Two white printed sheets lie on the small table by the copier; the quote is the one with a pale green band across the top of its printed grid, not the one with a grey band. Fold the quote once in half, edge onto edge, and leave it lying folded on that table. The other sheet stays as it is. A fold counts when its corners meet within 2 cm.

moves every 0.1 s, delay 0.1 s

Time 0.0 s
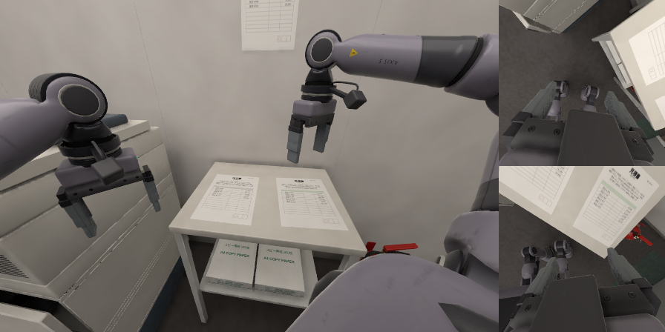C529 R534547346499600500580500560094e595504307 L440563308499600500580500560094e411539249

hold
R502503504500505500500
R504507509500512500500
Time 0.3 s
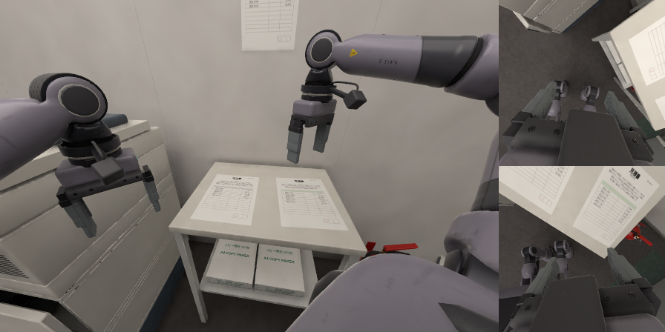C529 R534547346499600500580500560094e595504307 L440563308499600500580500560094e411539249

R507513516500521500500
R510518521500528500500
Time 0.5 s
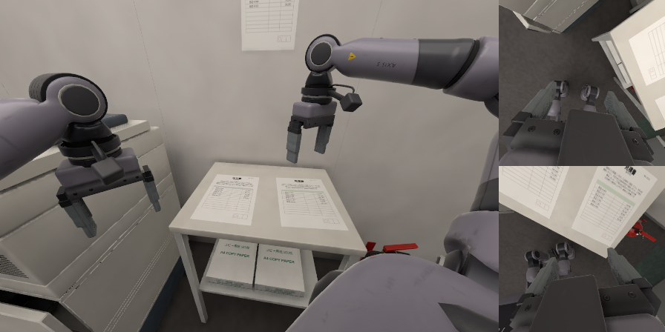C529 R535549348499600500586500551094e595504307 L440563308499600500580500560094e411539249

R511521523500533500500
R511522524500534500500
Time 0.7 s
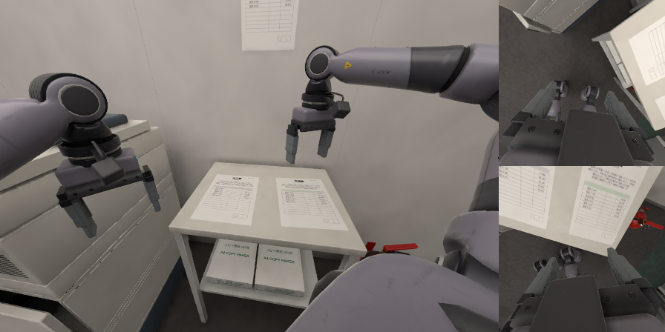C529 R538553353499600500595501531094e594505308 L440563308499600501580500560094e411539249

R510523523501534500500
R510524522501534500500
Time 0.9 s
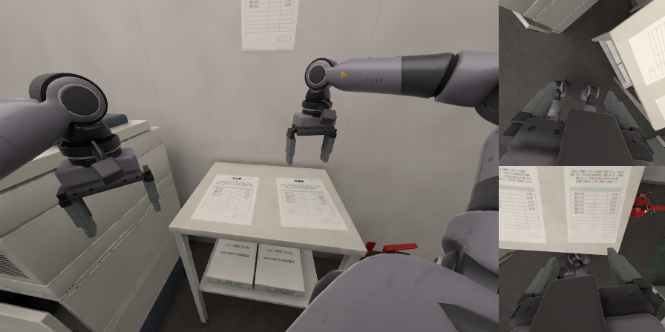C529 R540558358499600500600501506094e594505309 L440563308499600501580500560094e411539249

R510525522500534500500
R510525522500533500500
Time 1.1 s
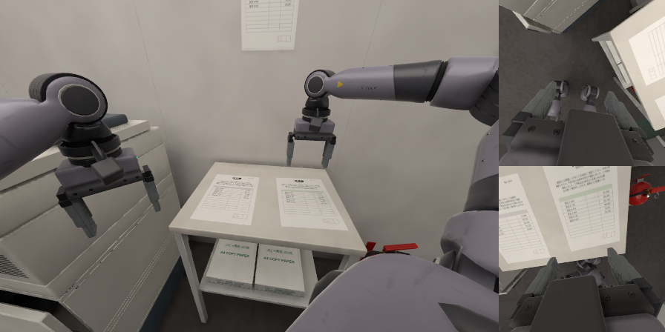C529 R542563362499600500598501482094e593506310 L440563308499600501580500560094e411539249

R509526520500533499500
R508526519501534499500
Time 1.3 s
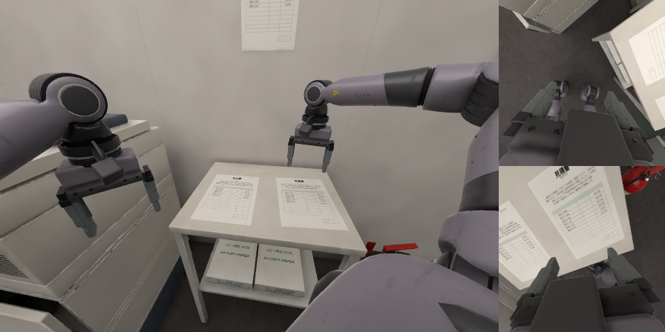C529 R544569367500600500591500459094e592507312 L440563308499600501580500560094e411539249

R508527518501534500500
R508528517501534500500
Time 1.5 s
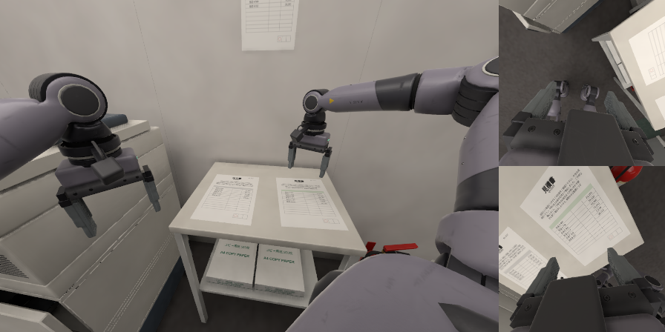C529 R545574371500600500578500437094e589507314 L440563308499600501580500560094e411539249

R508529516500533500500
R507530515500533500500
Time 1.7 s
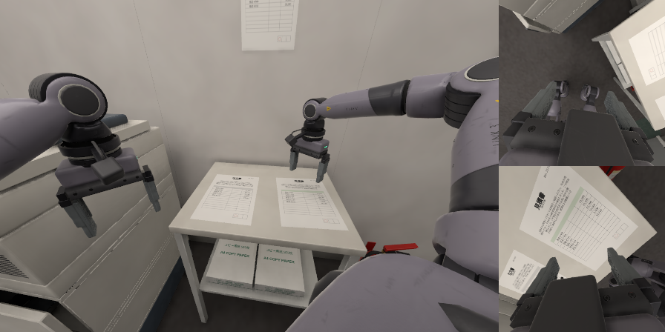C529 R547580374500600500561500420094e588508316 L440563308499600501580500560094e411539249

R506531514501534500500
R506531513501534500500
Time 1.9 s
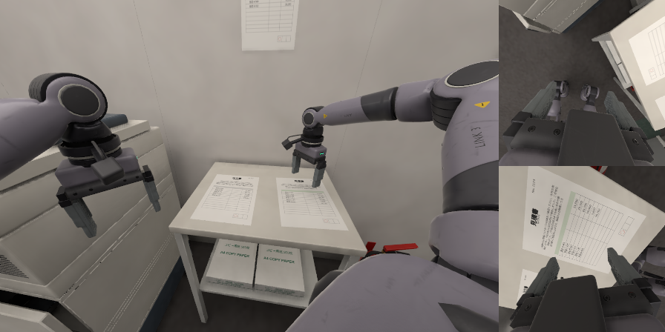C529 R548587377500600499540499408094e585510318 L440563308499600501580500560094e411539249

R505527511501530500500
R504523509501525500500
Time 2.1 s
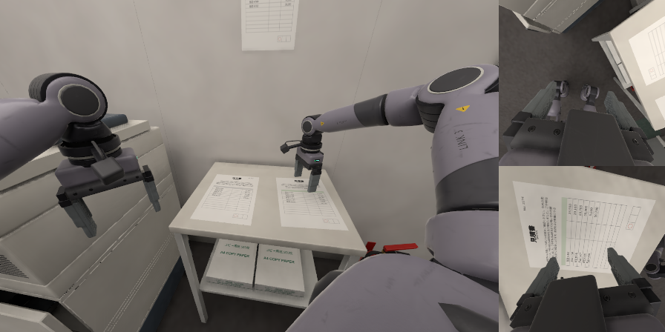C529 R550593380500600499516499401094e583511321 L440563308499600501580500560094e411539249

R502516506501518500500
R501510503500510500500
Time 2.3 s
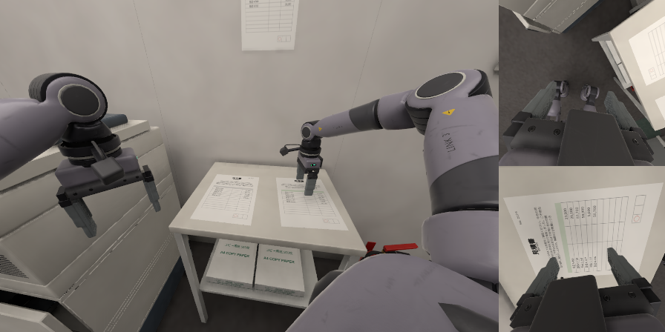C529 R550598382500600500500500400094e581513322 L440563308499600501580500560094e411539249

R501504502500504500500
R500501501
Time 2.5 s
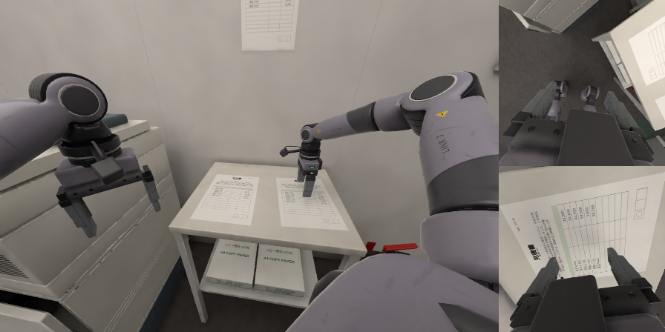C529 R551599382500600500494500400094e580514323 L440563308499600501580500560094e411539249

hold
hold
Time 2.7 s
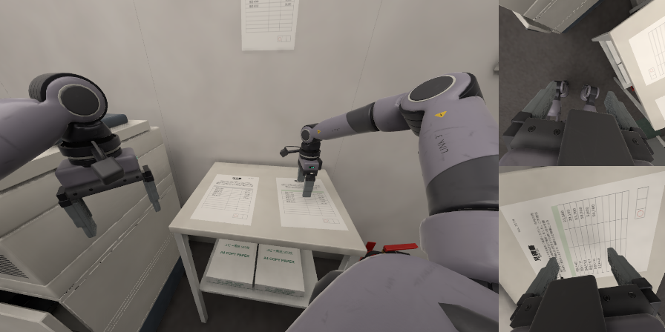C529 R551599382500600500493500400094e580514324 L440563308499600501580500560094e411539249

R500501499
R502506495
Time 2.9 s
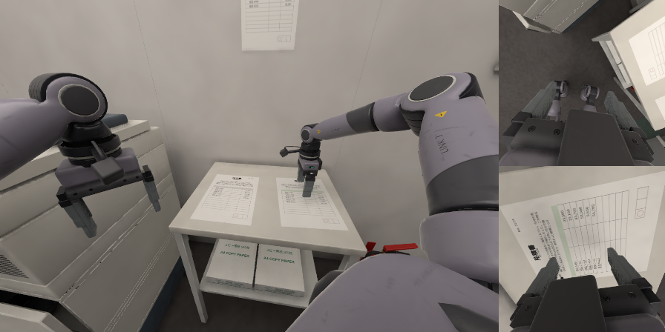C529 R550599382500600500494500400094e580514324 L440563308499600500580500560094e411539249

R503512492500501500500
R503517492
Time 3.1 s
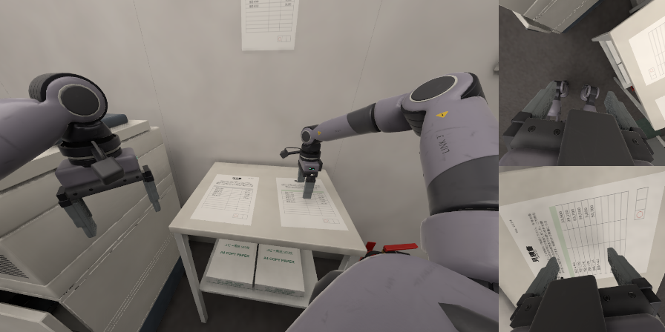C529 R551601381500600500493500400094e580514323 L440563308499600500580500560094e411539249

R502519495
R501517498
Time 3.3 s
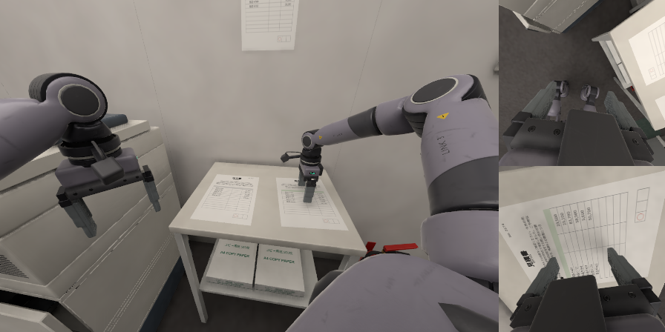C529 R551605379500600500493500400094e581515323 L440563308499600501580500560094e411539249

R500514500
R500509500
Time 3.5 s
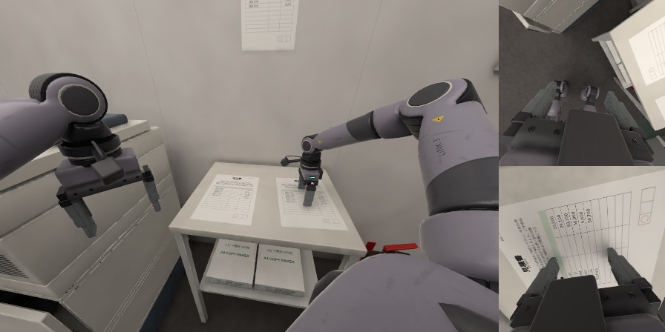C529 R552608379500600500493500400094e581516324 L440563308499600500580500560094e411539249

R500506500
hold
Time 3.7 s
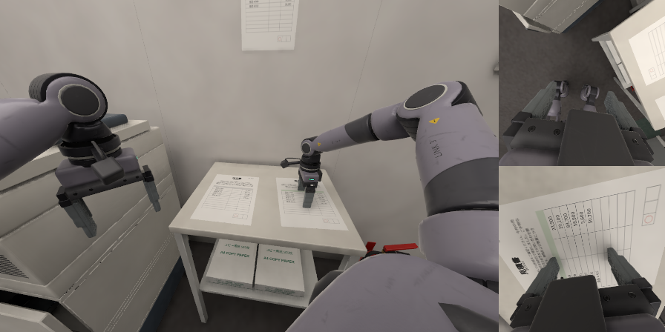C529 R552609379500600500493500400094e581517325 L440563308499600501580500560094e411539249

hold
hold
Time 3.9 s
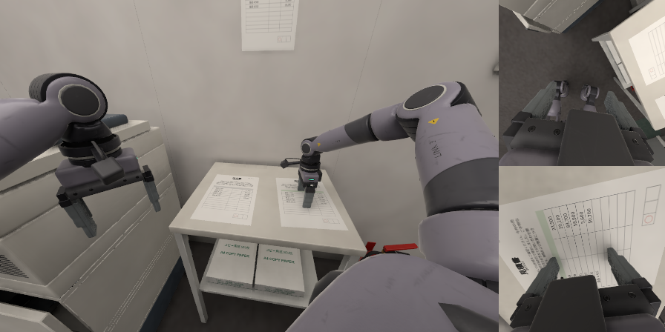C529 R551610379500600500493500400094e581517325 L440563308499600501580500560094e411539249

hold
R500503500500500500490
R500503500500500500490
R500502500500500500490
hold
